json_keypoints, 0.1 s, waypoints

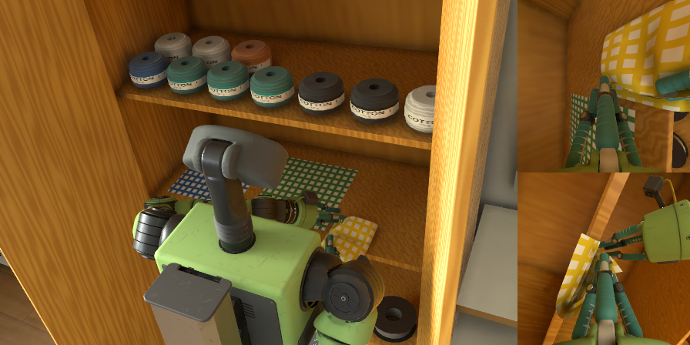R 413 -24 20, 94 34 0, -30 81 50, 4. L 494 -11 35, 65 -57 -49, -75 -42 -51, 18. Camera -535 -449 1073, 67 43 -61, 45 -88 -13
{"right": {"points": [300.1, -65.3, 20.1, 416.5, -34.1, 14.5, 409.5, -14.9, 26.4]}, "left": {"points": [415.6, 58.2, 94.6, 479.7, -18.6, 25.7, 508.3, -2.8, 45.2]}}

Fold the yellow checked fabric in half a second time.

{"right": {"points": [300.0, -65.3, 19.8, 415.8, -32.5, 15.4, 409.8, -16.2, 25.8]}, "left": {"points": [408.6, 65.0, 121.3, 468.8, -9.3, 46.3, 498.2, 4.1, 66.3]}}
